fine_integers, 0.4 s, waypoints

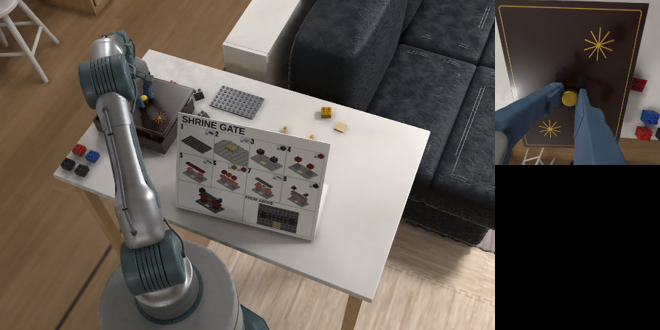R 644 192 97, 3 -5 -100, -81 59 -5, 24. Base. Camera -457 -317 1376, 56 10 -82, 7 -100 -7
64402,19172,9709,-14183,27953,-905,2441,0,0,0

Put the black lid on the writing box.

63818,20262,9040,-14219,27977,-961,47,-13,-9,4
